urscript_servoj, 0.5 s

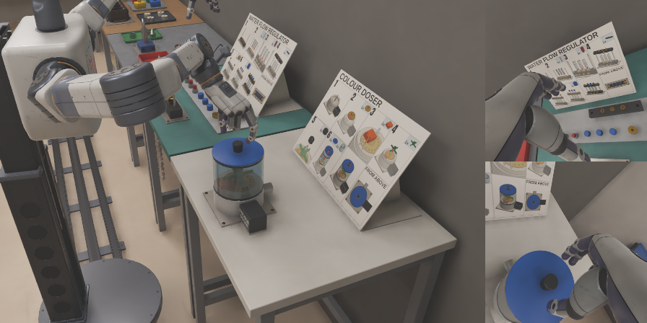R joints 122 55 -113 127 72 -97 113, 481 -268 230, 2 0 -100, 70 -71 1, 65, tips 15 7 125, 24 88 126, 7 86 126, -10 40 61, -22 40 54. L joints 127 57 -92 116 83 -106 83, 479 278 383, 0 0 -100, -86 -52 0, 96, tips 15 12 123, 21 -106 124, 4 -106 125, -13 -107 122, -28 -104 102. Torso joints 714. Base. Camera 289 -1259 809, 17 82 -55, 98 -21 0
servoj([2.1359, 0.9524, -1.9793, 2.2159, 1.2556, -1.6861, 1.9798]) # right
rq_move(81) # right
set_thumb([0.015, 0.007, 0.125]) # right
set_index([0.024, 0.088, 0.126]) # right
set_middle([0.007, 0.086, 0.126]) # right
set_ring([-0.010, 0.040, 0.061]) # right
set_little([-0.022, 0.040, 0.054]) # right
servoj([2.2210, 0.9971, -1.6025, 2.0239, 1.4566, -1.8519, 1.4514]) # left
rq_move(0) # left
set_thumb([0.015, 0.012, 0.123]) # left
set_index([0.021, -0.106, 0.124]) # left
set_middle([0.004, -0.106, 0.125]) # left
set_ring([-0.013, -0.107, 0.122]) # left
set_little([-0.028, -0.104, 0.102]) # left
set_torso([0.714])
set_base([0.000, 0.000, 0.0000])

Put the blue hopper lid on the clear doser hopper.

servoj([2.3105, 1.1756, -1.9437, 2.3024, 1.3380, -1.7889, 1.7901]) # right
rq_move(0) # right
set_thumb([0.015, -0.012, 0.123]) # right
set_index([0.024, 0.105, 0.124]) # right
set_middle([0.007, 0.107, 0.125]) # right
set_ring([-0.010, 0.041, 0.065]) # right
set_little([-0.021, 0.040, 0.059]) # right
servoj([2.2195, 0.9991, -1.6035, 2.0233, 1.4548, -1.8498, 1.4491]) # left
set_base([0.000, 0.000, -0.0001])
